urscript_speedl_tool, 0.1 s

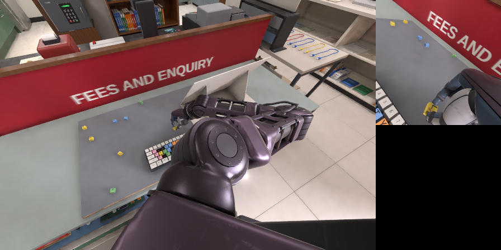R -57 533 373, -18 97 -19, -72 0 70, 4, tips 13 28 105, 14 51 105, 6 38 54, -8 35 49, -18 34 45. Base. Head -72 54. Camera 624, 0 81 58, 100 0 0

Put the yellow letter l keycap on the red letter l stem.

speedl(in_tool([0.006, -0.068, 0.000, 0.16, -0.03, -0.65]), a=5)
rq_move(255)
set_thumb([0.011, 0.006, 0.007])
set_index([-0.010, -0.004, 0.008])
set_middle([0.000, 0.000, 0.000])
set_ring([0.000, 0.000, 0.000])
set_little([-0.004, 0.010, -0.011])
set_base([0.000, 0.000, 0.00])
set_head([0.00, 0.00])
